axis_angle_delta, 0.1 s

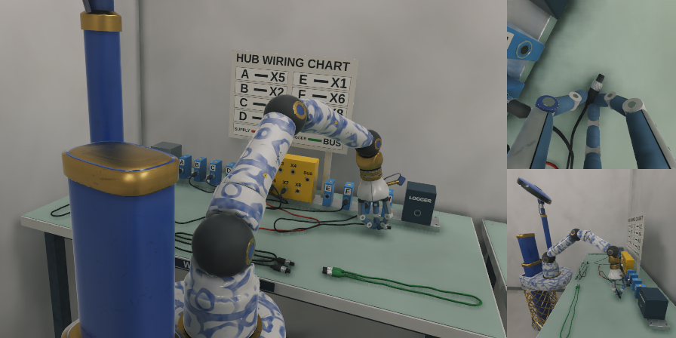R 667 -109 33, 15 -20 -97, -96 -28 -9, 8, tips 0 -15 147, 7 9 144, -6 7 142. Base. Camera -491 -396 545, 81 50 -31, 54 -84 6

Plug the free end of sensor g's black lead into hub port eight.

position: 0.0 0.0 2.5; rotation: -0.23 0.97 -0.09 0.1; gripper: 0.0; thumb: 0.0 1.2 -0.6; index: -0.8 -0.9 -0.6; middle: 0.4 -0.6 -0.3
base: 0.0 0.0 0.0
